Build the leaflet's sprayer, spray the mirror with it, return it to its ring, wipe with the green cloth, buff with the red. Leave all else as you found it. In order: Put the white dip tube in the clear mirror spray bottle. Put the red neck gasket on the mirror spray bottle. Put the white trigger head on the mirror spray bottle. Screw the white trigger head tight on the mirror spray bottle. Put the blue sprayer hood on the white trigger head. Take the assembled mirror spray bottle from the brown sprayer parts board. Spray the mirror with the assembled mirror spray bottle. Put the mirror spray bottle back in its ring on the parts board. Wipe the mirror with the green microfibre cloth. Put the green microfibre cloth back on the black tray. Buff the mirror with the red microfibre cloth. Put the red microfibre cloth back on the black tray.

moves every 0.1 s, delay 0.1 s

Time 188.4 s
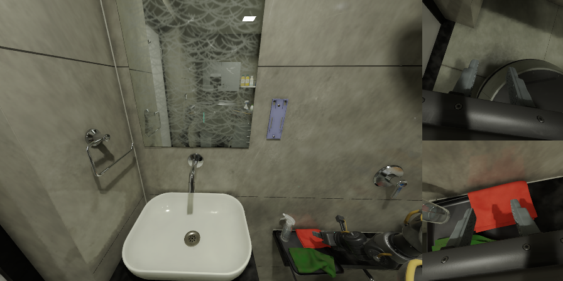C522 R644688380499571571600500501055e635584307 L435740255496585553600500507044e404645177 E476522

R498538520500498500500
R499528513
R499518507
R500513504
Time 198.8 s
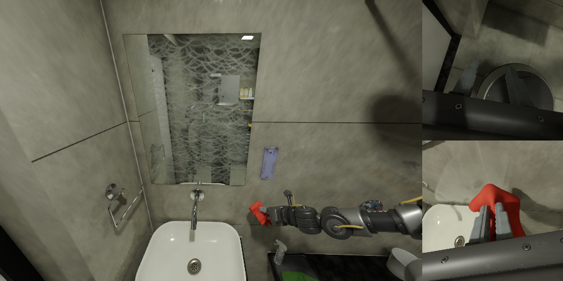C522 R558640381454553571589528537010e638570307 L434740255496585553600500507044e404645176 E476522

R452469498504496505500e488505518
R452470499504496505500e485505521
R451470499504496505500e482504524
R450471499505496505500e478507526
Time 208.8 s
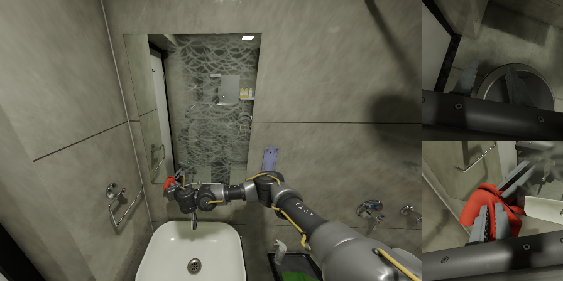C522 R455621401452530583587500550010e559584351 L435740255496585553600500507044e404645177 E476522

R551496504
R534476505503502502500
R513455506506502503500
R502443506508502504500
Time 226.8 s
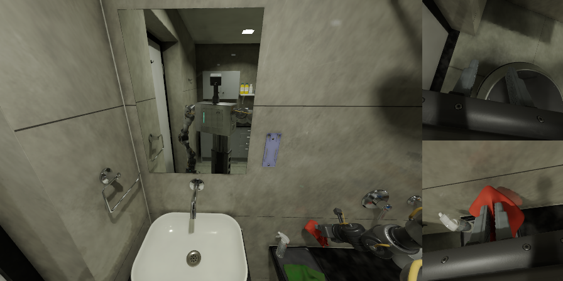C522 R643678383497570571600500504009e640575303 L434742255496585553600500507044e404646177 E476522

R500520500e500520500 L500520500e500521499
R500521500e500521500 L500521500e500521500
R500520500e500521500 L499520499e499521500
R500521499e500521500 L500520500e500521500
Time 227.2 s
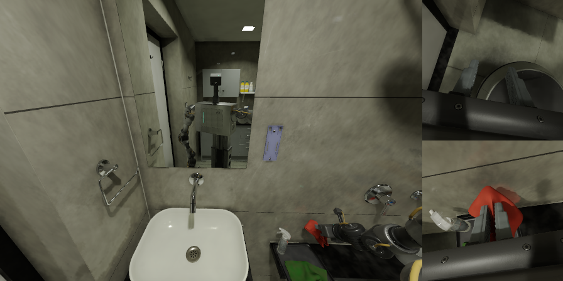C522 R643678382497570571600500504009e640575303 L434742255496585553600500507044e404647177 E476522

R500520500e500521500 L500521500e500521500
R500520500e500520499 L500520500e500521500
R500519500e500520499 L500519500e499520499
R500520500e500520500 L500521500e500521500
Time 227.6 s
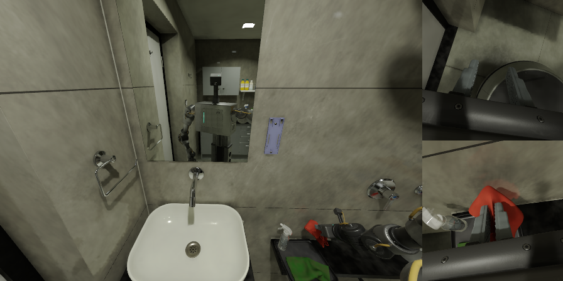C522 R643678382497570571600500504009e640575303 L434742255496585553600500507044e404646177 E476522

R500521500e500521500 L500521500e500521500
R499521500e500522500 L500521500e500521500
R500520500e500520500 L500520500e500520500
R500520500e500520500 L500520500e500520500
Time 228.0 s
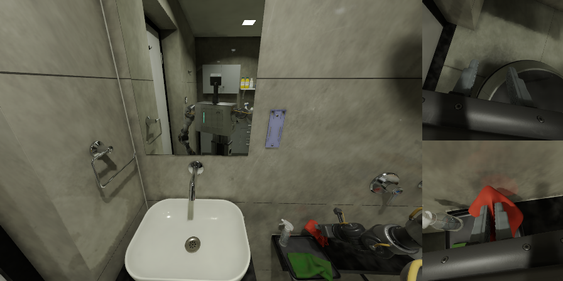C522 R643678382497570571600500504009e640575303 L434742255496585553600500507044e404646177 E476522

R500517500e501518499 L500517500e499519499
R500513499e502514497 L500513500e497518497
R500507500e502508498 L500508500e498511498
R500502500
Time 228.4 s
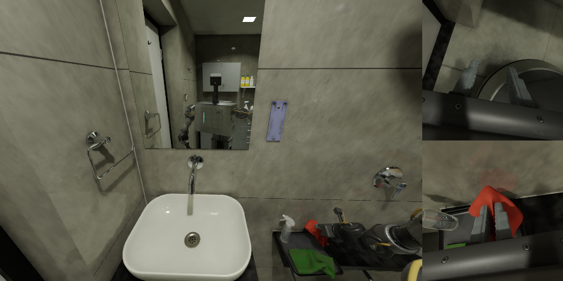C522 R643676382497570571600500504009e640573302 L435740255496585553600500507044e404645176 E476522

hold
hold
hold
hold
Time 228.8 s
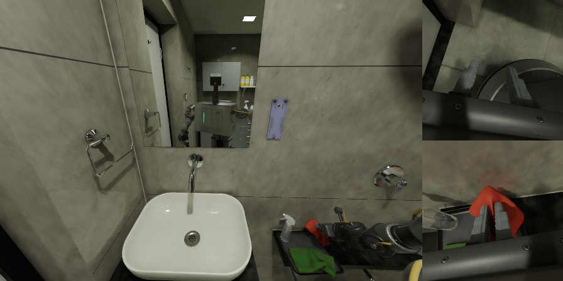C522 R643676382497570571600500504009e640572302 L434740255496585553600500507044e404645176 E476522

hold
hold
hold
R500513503
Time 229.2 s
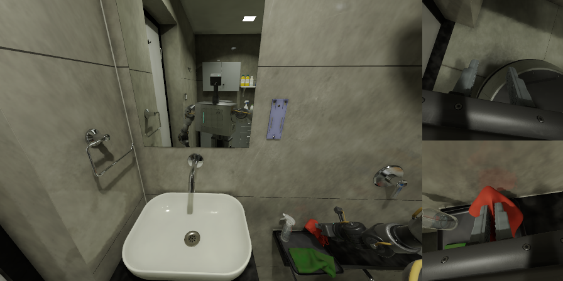C522 R643676382497570571600500504009e640572302 L434740255496585553600500507044e404645176 E476522

R500526506
R499534508
R500533508
R500532507
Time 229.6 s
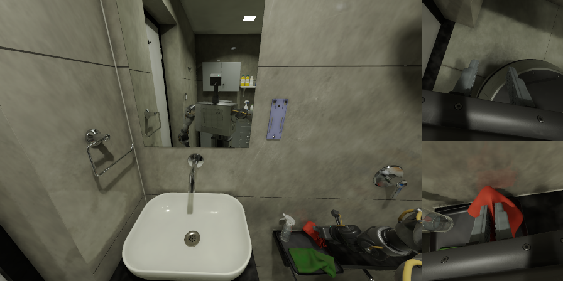C522 R643687385497571571600500504009e635584307 L434740255496585553600500507044e404645176 E476522

R500530506
R500525504
R500521502
R500518500
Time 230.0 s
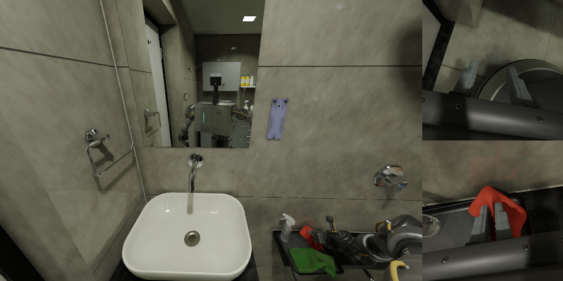C522 R643699387497570571600500504009e628597310 L435740255496585553600500507044e404645176 E476522

R500516499500500499524
R500510500
hold
R500501500
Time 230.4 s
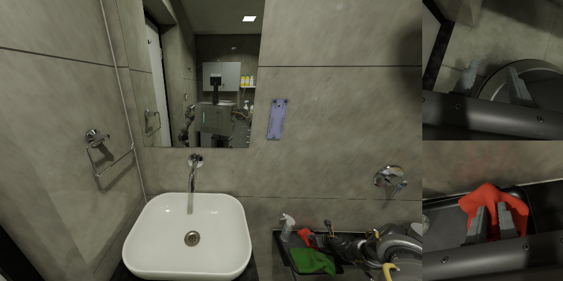C522 R643704388497570571600500504032e625602310 L435740255496585553600500507044e404645177 E476522

R500500500500501500527
R500497500
R500492499500500500500
R501482494
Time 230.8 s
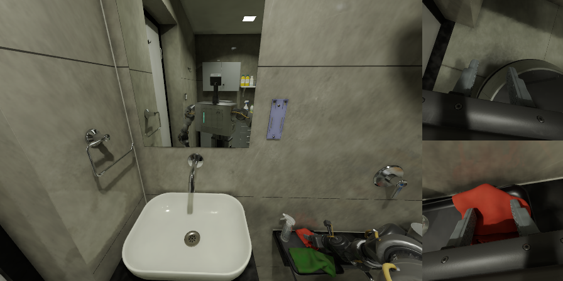C522 R643703387498570571600499504060e627600310 L435740255496585553600500507044e404645176 E476522

R500472487
R501465482
R500464481
R500463481
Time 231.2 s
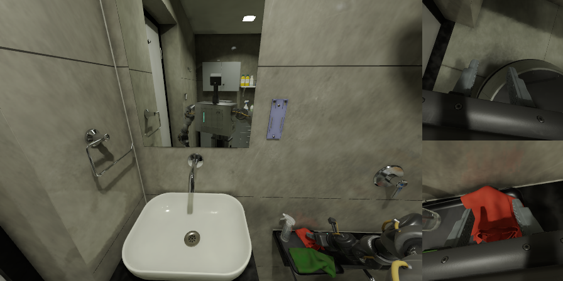C522 R643691382498570571600499503060e636583306 L435740255496585553600500507044e404645177 E476522

R501462480
R501461479
R501461479
R501460479
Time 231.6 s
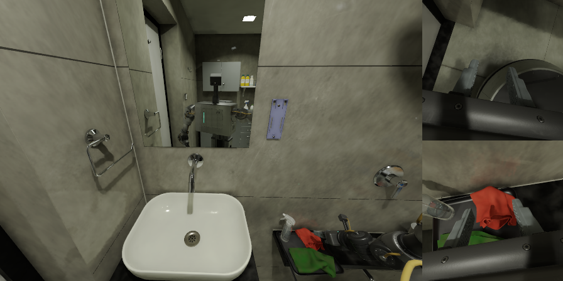C522 R643675373498570571600499503060e643566297 L434740255496585553600500507044e404645176 E476522

R501463480e512466473
R500477487e507480481
R500492495e502492493
R500500500
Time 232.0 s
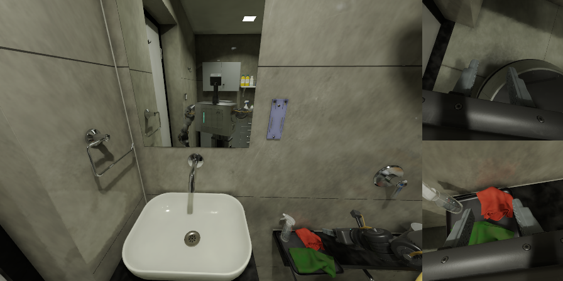C522 R644662366498570571600499504060e646557290 L435740255496585553600500507044e404645177 E476522

hold
hold
hold
hold
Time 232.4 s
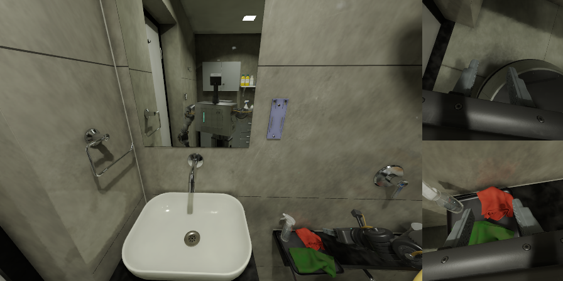C522 R644662366498570571600500504060e646556290 L434740255496585553600500507044e404645176 E476522

hold
hold
hold
hold
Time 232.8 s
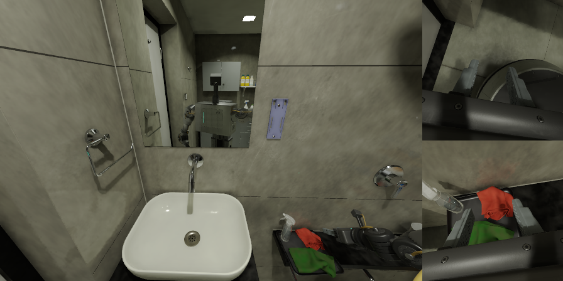C522 R644662366498570571600500504060e646556290 L434740255496585553600500507044e404645176 E476522

hold
hold
hold
hold
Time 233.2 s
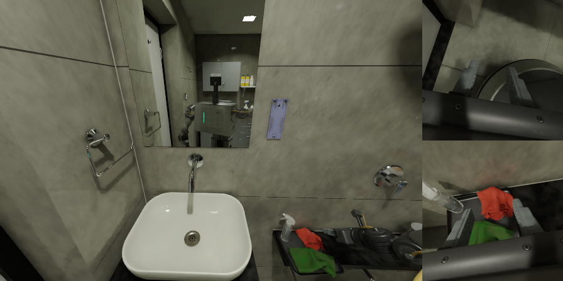C522 R644662366498570571600500504060e646556290 L434740255496585553600500507044e404645176 E476522

hold
hold
hold
hold
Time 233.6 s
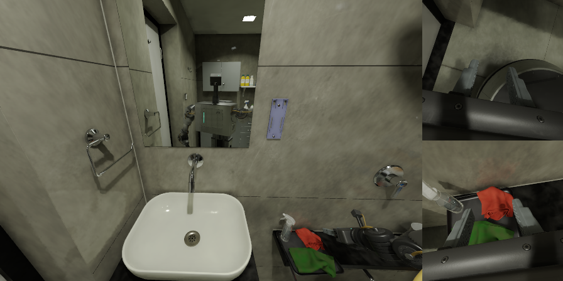C522 R644662366498570571600500504060e646556290 L435740255496585553600500507044e404645176 E476522

done
